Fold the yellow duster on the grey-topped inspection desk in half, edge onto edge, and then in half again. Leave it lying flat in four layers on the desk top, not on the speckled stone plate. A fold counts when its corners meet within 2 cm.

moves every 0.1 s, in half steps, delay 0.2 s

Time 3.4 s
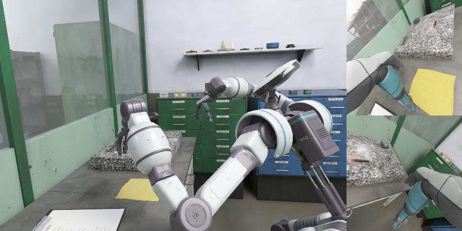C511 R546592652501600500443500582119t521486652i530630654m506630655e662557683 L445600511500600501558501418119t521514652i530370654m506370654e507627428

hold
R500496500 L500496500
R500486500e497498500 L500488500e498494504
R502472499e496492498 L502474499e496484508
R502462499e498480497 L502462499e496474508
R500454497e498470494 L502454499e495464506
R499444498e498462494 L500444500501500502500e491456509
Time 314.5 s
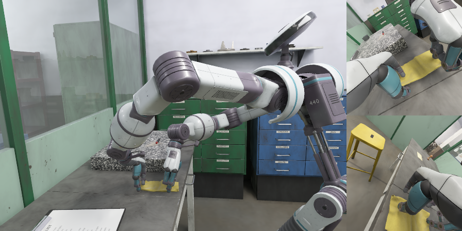C511 R490637508484599503472498404022t522528653i522587655m509554593e583584611 L455636515508600498477500403022t522471653i523413655m509446593e499513428

R506462533497540492500 L493466500500542500500
R506464540495546489500 L492470499500548500500
R506470543495548489500 L493476497500552500500
R505478541493550490500 L495480494500552500500
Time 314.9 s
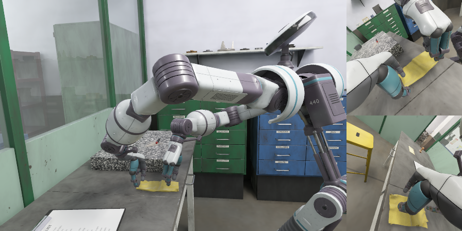C511 R491631513489599504452498412022t522528653i522587655m509554593e584583615 L453631515507600497457500410022t522471653i523413655m509446593e499514428

R503482542493550490500 L498484494500554500500
R502488540490550490500e521508522 L501488492500554500500
R499492540491550491500 L504492492497552500500
R496494540490550493500 L509496489497552500500
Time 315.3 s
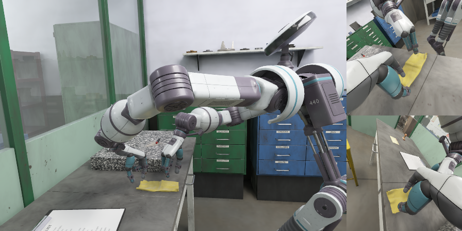C511 R492626521498600501425499434022t522528653i522587655m509554593e588583622 L452627514504600496427500432022t522471653i523413655m509446593e496521430

R494496539491550494500e518518512 L513498488500554500500
R488496538489550495500e508492519 L519496489500554500500
R481498536489550495500e503484518 L525496487500552500500
R472500533489550498500e501500502 L537500490499552498500
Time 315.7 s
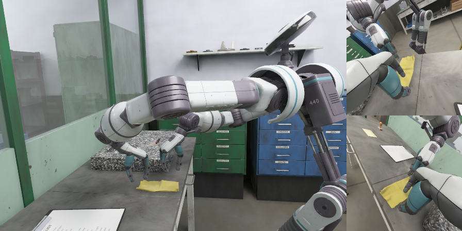C511 R491625530502600492405500469022t522528653i522587655m509554593e593586626 L455625511501600495406500467022t522471653i523413655m509446593e493529432

R463502524489548498500e497516485 L549502492499552498500
R452504512490540500500e483498480 L560502498500544500500
R447508501493532500500e472478478 L567504504500532500500
R455506493497518502500e472476478 L559504507499518498500
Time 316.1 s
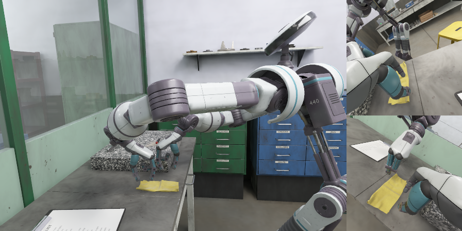C511 R485625535501599484400500498022t522528653i522587655m509554593e593586626 L462625510500600495400499498022t522471653i523413655m509446593e493530433

R470504489498508501500 L543504508499508498500
R484502494 L522502506
R493500497
hold
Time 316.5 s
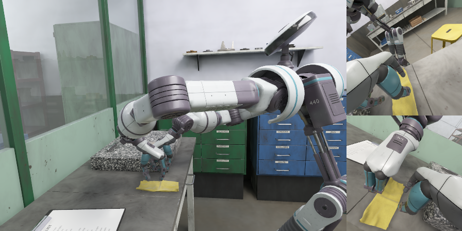C511 R477626533499598481401501510022t522528653i522587655m509554593e588583621 L473626511499600495401499510022t522471653i523413655m509446593e494528432

hold
R501514494500500503500 L504514502
R503528490500502503500 L509528506502502499500
R505542487498502504500 L513540508
R505542487496502505500 L513540508503502498500
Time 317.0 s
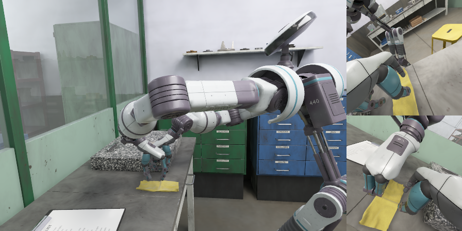C511 R477627533498598481400500510022t522528653i522587655m509554593e588583621 L473627511499600495401499510022t522471653i523413655m509446593e493528432

R505542487e511526495 L513540508
R505534489497502502500e508518494 L511534505502502499500
R503528493 L507528503
R500522497 L503522500
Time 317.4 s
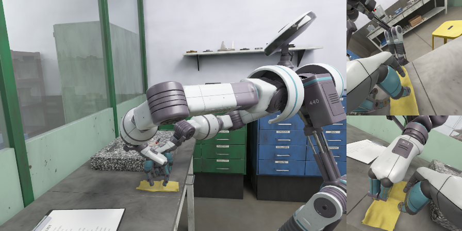C511 R478636530495598479401497511022t522528653i522587655m509554593e590590619 L476636513500600496401501511022t522471653i523413655m509446593e492534434

R500518500 L501516502
R500514500 L501512502
R500510500 L500510500
R500508500
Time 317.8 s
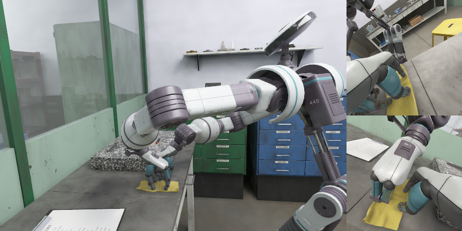C511 R478640529495597478401497512022t522528653i522587655m509554593e591592618 L477640513501600496401501512022t522471653i523413655m509446593e492536434

L500510500
Lt499500500
Rt499499500
Li499500499
hold
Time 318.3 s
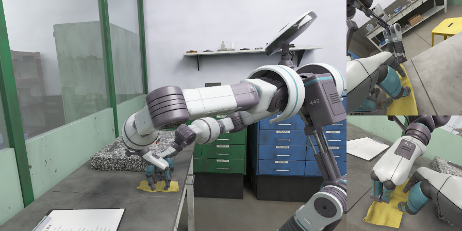C511 R478641529495597478401498512021t522529653i522587655m509554593e591593618 L477640513499600497401500512021t522471653i522413654m509446593e492536434

R498510501 Li499500500
R498512501500500497500 L500512500
Lt499496500i500503500m500500498
R496512501t499498501 Lt500493499i501506499m500501496
Rt499497501 Li501505499
L497512500499500496500t500496500i500503500m500500496
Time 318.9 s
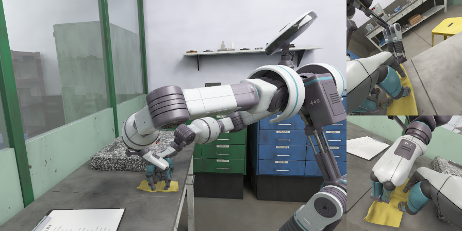C511 R478641529497598478401499512020t522530653i522587655m509554593e591592617 L477640513499600497401500512020t522470653i522414654m509446592e492536434

Lt500499500i500499500m500500496
Lt500501501
Li500499500m500499499
Li500499501m500499501
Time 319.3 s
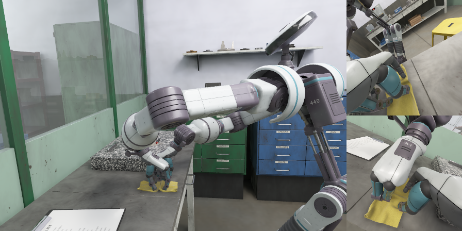C511 R478641529497598478401499512021t522529653i522587655m509554593e591592617 L477640513500600496401500512013t522466652i523417654m509446586e492537434

R498514501499500496500 Lt500502501m500500503
R497514500499498491500t498497501 Lm500500503
R497514500500498493500 Lt500501500m500500503
R498514501
Ri499501501 Lm500500502
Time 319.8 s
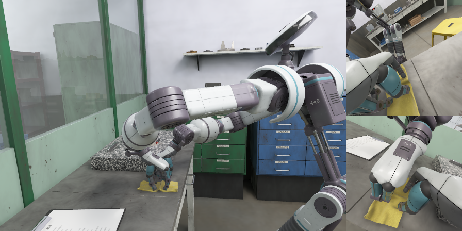C511 R478641529500597477401502511021t521529653i522587654m509554593e590591617 L477640513500600496401500512014t522466653i523417655m509446588e492537434

Rt499499500
Rt500504500i500500501 Lt500499501i500501500
Rt500508499i500497500 Lt500496500i500505499m500500499
R501514502i501494500 Lt501492499i501509498m500500496
Rt501507499 L500512500t500489498i501510498
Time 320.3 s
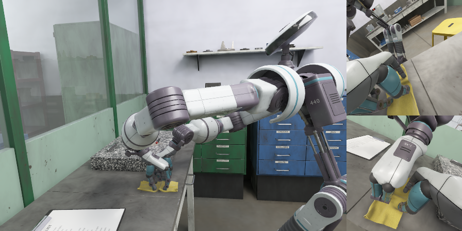C511 R478641529500597477401502511021t521529654i522586655m509554592e590591617 L477640513500600496401501512014t522466653i523417655m509446591e492537435

R503514500i500495500 Li501508498m500500496
R503514500t500503500i500495500 Lt500494499m500500496
R504514502t500503500 Lt500496499i500504499m500500496
R504514502t500503500i501496500 Lm500500496
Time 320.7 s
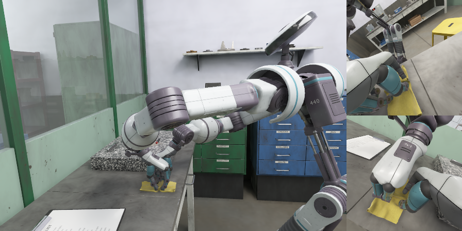C511 R478641529500597477401502511009t522537653i523579655m509554592e590592617 L477641514500600496401501512000t522454651i525429652m509446585e492537435

R504514502t500504500i501496500 Lt500498500i500503500m500500496
R503514500 Lt500498500
R503514500t499504500i500497500 Lt500498500i500503500m500499498
R503512500t499504500i500498501 Lt500497500m500498498
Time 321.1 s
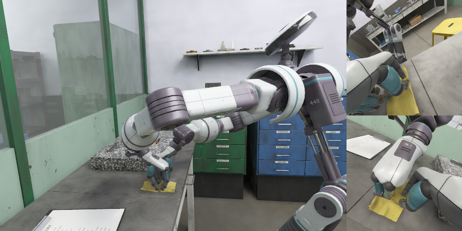C511 R479641529500597477401503511002t522541653i525573654m509554592e590592617 L477641514501600496401501512000t522453650i525430652m509446580e492537435

R503512500t499504500i500498501 Lt500496499i500504499
Rt499504500i500497500
Rt499505500i500495500 Li501505499
R501514502i500495500
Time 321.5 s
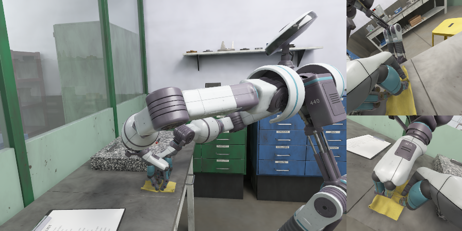C511 R480641529500597477401503511000t522544653i525570655m509554592e591592617 L477641513501600496401501512000t522452651i525431653m509444579e492537435

Rt499505500i500496500
Rt499506500i501494499 Lt500495499
Rt499503499i500497499
Rt500508497i502491497m500500499
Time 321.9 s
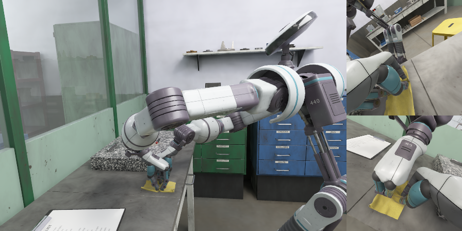C511 R480641529501597477401503511000t522547654i525567656m509554592e591592617 L477641514501600496401501512000t522453651i525431653m509444578e492537435

Rt500513496i502486496m500500496 Lt500494499
Rt501516495i503484495 Li501505498
Rm500500496
Rm500500496 Li501506498
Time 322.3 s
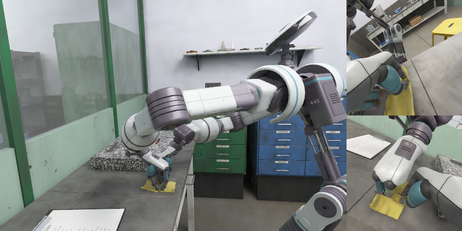C511 R480641529501597477401503511000t522547654i525567656m509554590e591592617 L477640514501600496401501512000t522452651i525431653m509444578e492537435

Rt500516495m500500496
Rm500500496
Rm500500496
R500506500m500500496 L499502498
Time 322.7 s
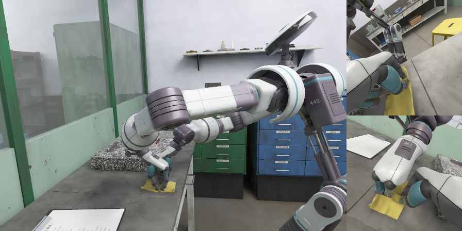C511 R480641529501597477401503511000t523547654i526566655m509554584e591592617 L477640514501600496401501512000t522452651i525430653m509444578e492537435

R502492499m500500496e497492507 L502490499
R509480499m500501497e498488511 L508478497
R516472498500502500500e501488512 L516470498500502500500t501494498
R519470496m500501499e503490510 L518470497
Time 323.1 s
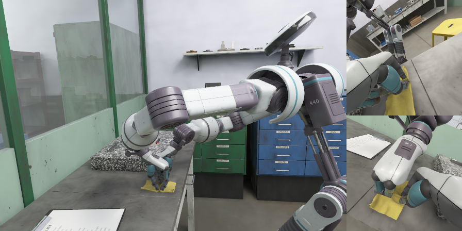C511 R480640529501597478401504511000t523546654i526565655m509555580e590591619 L477639513501600496401502512000t522452651i525430653m509444578e492535434

R516478496500502500500 L516478498500502500500
R509488499 L509488499
hold
R500500500500500500500
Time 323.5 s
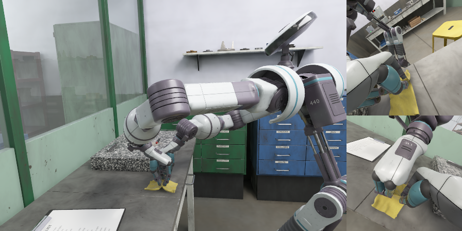C511 R484635529501597478401503512000t523546654i526565655m509556579e591589620 L481634513500600496401501513000t522452651i525430653m509444578e493531433

R500502500
L502500499
hold
hold
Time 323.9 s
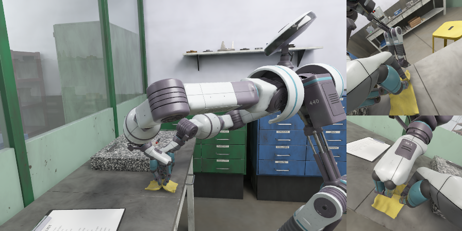C511 R483634529500597478401503512000t523546654i526565655m509556579e591589620 L480634513501600496401501513000t522452651i525430653m509444578e493531433

R506492498 L506492498
R514478495500502500500 L515478497500502500500
R527460493 L526460496501504502500
R540448494501504502500 L540446494501504502500
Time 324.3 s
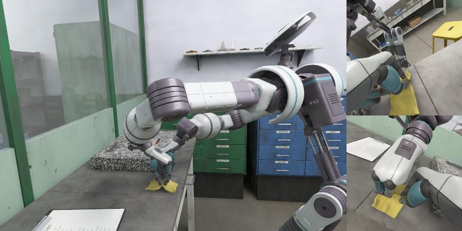C511 R484633528500597478401503513000t523546654i526565655m509556579e591589621 L482632513501600496401501514000t522452651i525430653m509444578e493529432

R546440492501506502500e504482519 L547440493500504500500
R549442489500506500500e503480518 L549444492500506500500
R542454490500504500500 L544456493
R534470493500504500500 L534470493500504500500
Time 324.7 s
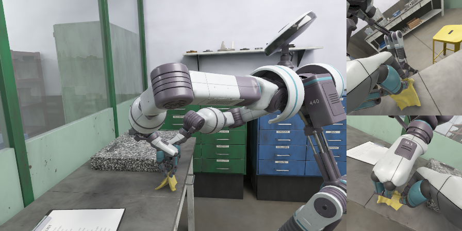C511 R493621527498597478401502516000t523546654i526565655m509556579e592586624 L490621511499600497402500517000t522452651i525430653m509444578e497517429

R521486495 L522484496
R509494499 L509494499
hold
hold
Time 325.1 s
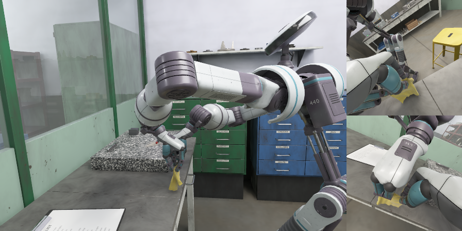C511 R498617526497597478402501518000t523546654i526565655m509556579e592585625 L496616510499600497402499519000t522452651i525430653m509444578e499512428

hold
hold
hold
hold
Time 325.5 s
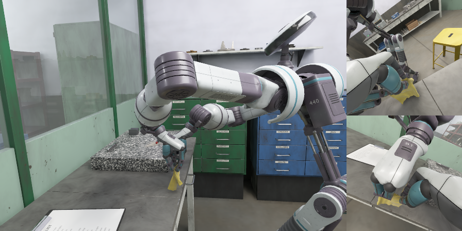C511 R498617526498597478402502518000t523546654i526565655m509556579e592585625 L495616510499600497402500519000t522452651i525430653m509444578e499512428

R496500501499500488500 L494500502497500490500
R488498501495500476500e475462493 L490498503495500476500
R480498502494500467500e464436494 L481502504492500469500
R476500505494500467500e461426494 L474506504494500467500
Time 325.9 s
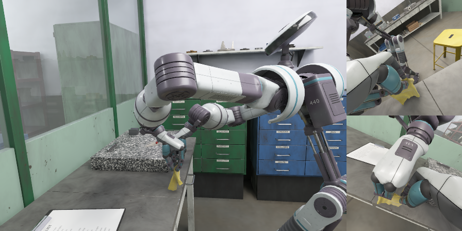C511 R498617526505597476402510518000t523546654i526565655m509556579e590583624 L495616510506600495402507519000t522452651i525430653m509444578e497516429

R472504505494500467500e464436484 L470510507492500469500
R467504506495500472500e467456475 L466512507493500470500
R460504509495502479500e472478468 L461516508495500479500
R455510510496502488500 L457518509496500488500
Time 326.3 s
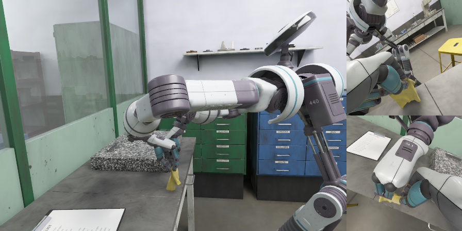C511 R494617526524593473406530517000t522546654i526565655m509556579e584572623 L491617511526596491406527518000t522452651i525430653m509444578e494527432

R455508510499500498500 L455514510499500498500
R460510509502500506500 L458512510499500506500
R466506507503500510500 L464508508501500512500
R472506505503500510500 L473504507501500512500
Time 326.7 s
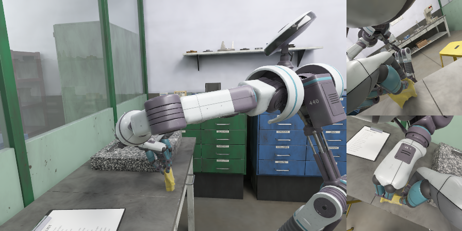C511 R485619528531591471408537516000t522546654i526565655m509556579e579569617 L483620513533594490408535518000t522452651i525430653m509444578e490542437

L484502502
R494502502
hold
L500500500
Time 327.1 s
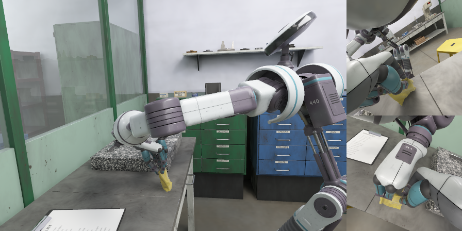C511 R480620529526592472407532517000t522546654i526565655m509556579e579569615 L478621514528596490406529518000t522452651i525430653m509444578e490544438

hold
hold
hold
R494506502 L494504502
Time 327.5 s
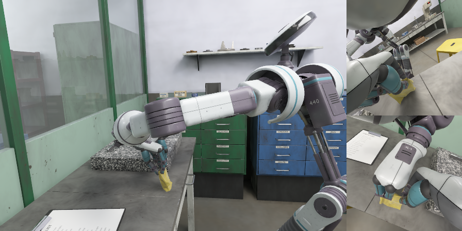C511 R480620529526593472407531517000t522546654i526565655m509556579e579569615 L478621514528596490406529518000t522452651i525430653m509444578e490544438

R488510504 L489506505
R480514510500500503500 L480508510501502502500
R473514514501500504500 L472510515501502504500
R470514517500500507500 L468510518503500508500
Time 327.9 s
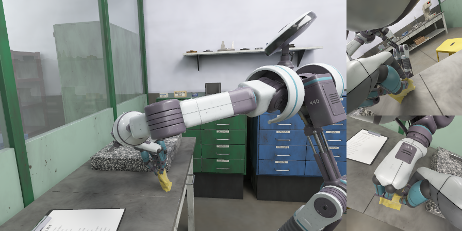C511 R478621530526593472406531517000t522546654i526565655m509556579e578570614 L475622515527596490406529518000t522452651i525430653m509444578e489547439

R471510514501500509500 L470508517501500509500
R475506513501500509500e500496500 L477504512501500509500
R481502508502500506500 L483502510
R489500505 L489500505501500504500
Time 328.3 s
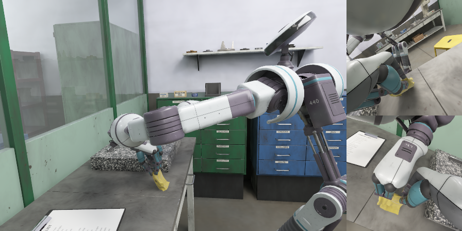C511 R472624533522594473405527517000t522546654i526565655m509556579e578571613 L470623518523597491405524519000t522452651i525430653m509444578e489551441

hold
hold
hold
hold
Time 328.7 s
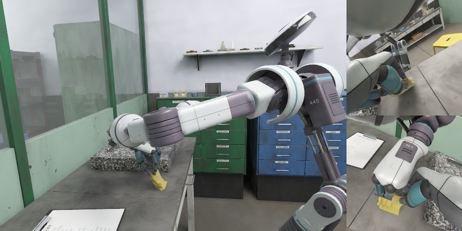C511 R470624534520594474405525517000t522546654i526565655m509556579e578570613 L468623519521597492404522519000t522452651i525430653m509444578e488553443

hold
Rt500511496i501491497m500499503
Rt499502498i499502499m500500507
Rt499495499i498510500m500497511
Rt499495499i497515501m500499510
Ri498515500m500500507
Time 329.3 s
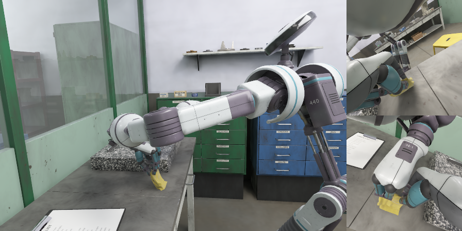C511 R470624534520594474405525517000t522545654i526564655m509555582e578570613 L468623519521597492404522519000t522452651i525430653m509444578e488553442

Ri499504499
hold
hold
hold
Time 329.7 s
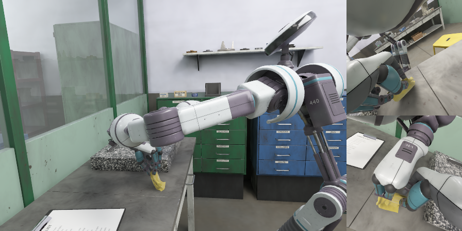C511 R470624534520594474405525517005t521540653i523578655m509554592e578570613 L468623519521597492404522519000t522452651i525430653m509444578e488553442

Ri500499500
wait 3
R500504500t500496500i499504500
R500508500i499505500
R500514500t500496500
R500518497i500502500
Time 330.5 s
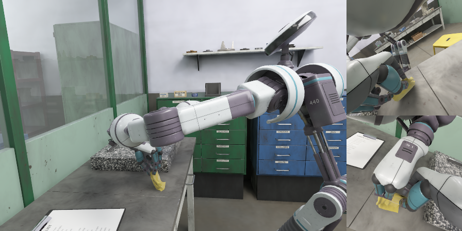C511 R471625534520594474405525517008t521538653i523578655m509554592e578570613 L468623519521597492404522519000t522452651i525430653m509444578e488553442

R502522496
R502522496
R500518497
R499514498
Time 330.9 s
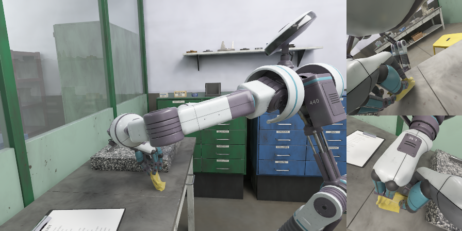C511 R471629533520594474405525517011t521536653i523580655m509554592e578572612 L468623519521597492404522519000t522452651i525430653m509444578e488553442

hold
hold
hold
R500502500t500502500i500499500
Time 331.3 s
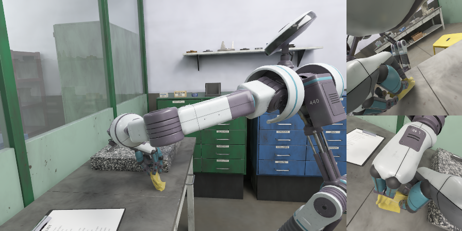C511 R471630533520594474405525517011t521536653i523580655m509554593e578573612 L468623519521597492404522519000t522452651i525430653m509444578e488553442

R501506502t500505500i500495500
R503508500
Rt500505500i500495500
R502502499t500504500i500495500
Rt500504500i500495500
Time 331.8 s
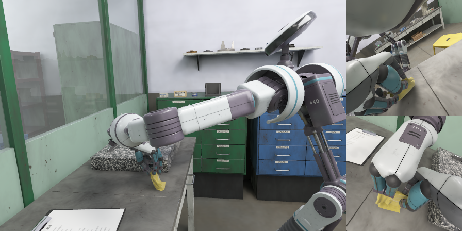C511 R471632533520594474405525517004t521541653i524575655m509554592e579574612 L468623519521597492404522519000t522452651i525430653m509444578e488553442

Rt500504500i501495500
Rt500504500i501494500
Rt500505500i501494500
Rt500506499i501493499
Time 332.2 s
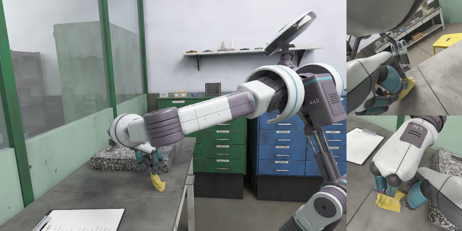C511 R471632533520594474405525517000t521543654i524572655m509554592e579574612 L468623519521597492404522519000t522452651i525430653m509444578e488553442

Rt500506500i501492499
Rt500506499
Rt501505499i501494499
Rt501512496i502488496m500500498
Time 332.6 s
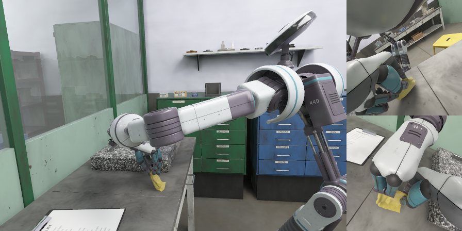C511 R471632533520594474405525517000t521546655i525568656m509554592e579574612 L468623519521597492404522519000t522452651i525430653m509444578e488553442

Rt501516495i502484495m500499496
Rt501517495i502483494
Rt501516495i503483494m500500496
Rm500500496
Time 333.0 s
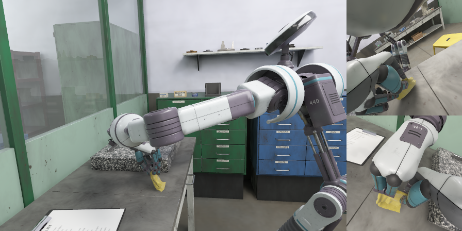C511 R471632533520594474405525517000t521546654i525567656m509554589e579574612 L468623519521597492404522519000t522452651i525430653m509444578e488553442

Rm500500496
Rm500500496
Rm500500496
Rm500500496
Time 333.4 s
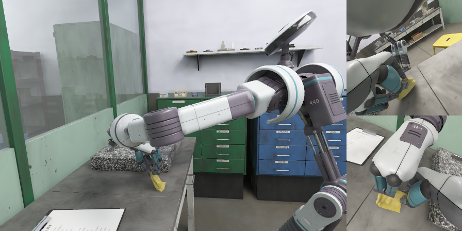C511 R471632533520594474405525517000t521547654i525568656m509554585e579574612 L468623519521597492404522519000t522452651i525430653m509444578e488553442

Rm500500497
Rm500501498
Rm500501498
Rm500502498
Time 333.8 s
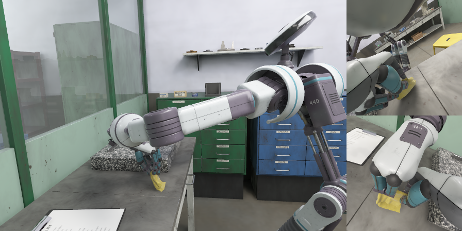C511 R471632533520594474405525517000t521547654i525568656m509555580e579574612 L468623519521597492404522519000t522452651i525430653m509444578e488553442

R500498500
R500488500500500503500 L502492499501500502500
R503474500501500504500 L506484498501500504500
R512460499500500507500e505480524 L516472496502500506500
R526452496501500509500 L530466493502500506500
R547454493 L546464489502500506500
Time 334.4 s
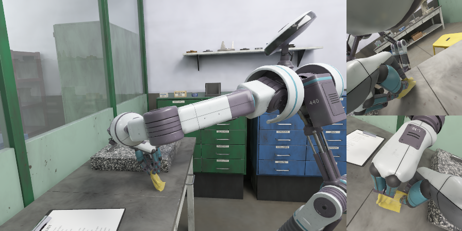C511 R471628533518595474404523517000t521547654i525568656m509556578e579572614 L469622519519598492404520519000t522452651i525430653m509444578e489549441

R565464488 L563472484
R579480483 L578482478
R585490478 L584490477
R579498480499500496500e519504526 L580498477498498494500
